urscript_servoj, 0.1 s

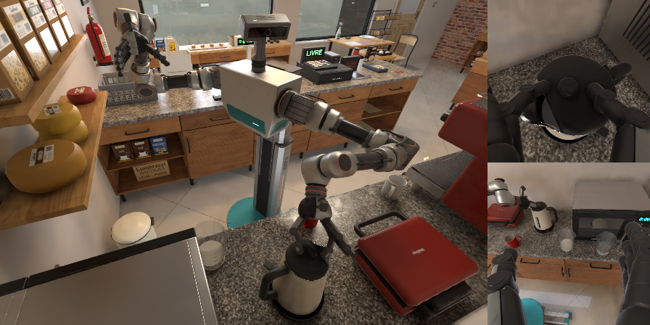R joints 83 31 -25 115 100 -84 101, 525 -83 587, 25 87 -42, 96 -27 2, 126, tips 0 -75 145, 23 74 147, 0 74 147, -23 74 147. L joints 119 107 -108 126 -137 72 -31, 462 611 237, 65 48 -59, 60 -80 -1, 46, tips 0 32 145, 23 -100 132, 0 -31 147, -23 -100 132. Torso joints 741. Base. Camera 841 726 824, -54 -56 -63, -72 69 1
servoj([1.4466, 0.5491, -0.4307, 2.0097, 1.7394, -1.4580, 1.7575]) # right
rq_move(0) # right
set_thumb([0.000, -0.075, 0.145]) # right
set_index([0.023, 0.074, 0.147]) # right
set_middle([0.000, 0.074, 0.147]) # right
set_ring([-0.023, 0.074, 0.147]) # right
servoj([2.0721, 1.8683, -1.8935, 2.1978, -2.3837, 1.2586, -0.5424]) # left
rq_move(163) # left
set_thumb([0.000, 0.032, 0.145]) # left
set_index([0.023, -0.100, 0.132]) # left
set_middle([0.000, -0.031, 0.147]) # left
set_ring([-0.023, -0.100, 0.132]) # left
set_torso([0.741])
set_base([0.000, 0.000, 0.0000])

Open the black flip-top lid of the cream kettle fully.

servoj([2.0718, 1.8675, -1.8934, 2.1962, -2.3835, 1.2574, -0.5420]) # left
rq_move(165) # left
set_thumb([0.000, 0.031, 0.145]) # left
set_index([0.023, -0.103, 0.128]) # left
set_middle([0.000, -0.029, 0.147]) # left
set_ring([-0.023, -0.103, 0.128]) # left
set_base([0.000, 0.000, -0.0001])
